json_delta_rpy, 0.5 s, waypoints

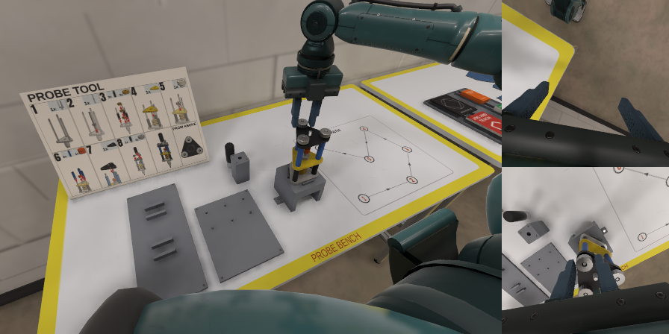R 462 -346 1039, 0 0 -100, -35 -94 0, 30. L 278 360 967, 0 -1 -100, -29 96 -1, 110. Base. Head -26 46. Camera 102 -35 1355, 63 -30 -72, -43 -90 0

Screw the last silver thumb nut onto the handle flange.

{"right": {"position": {"x": 0.7, "y": 0.0, "z": 0.9}, "rotation": {"roll": 0.0, "pitch": 0.1, "yaw": 25.8}}, "left": {"position": {"x": 0.0, "y": 0.5, "z": 0.0}, "rotation": {"roll": 0.0, "pitch": 0.0, "yaw": -0.2}}}
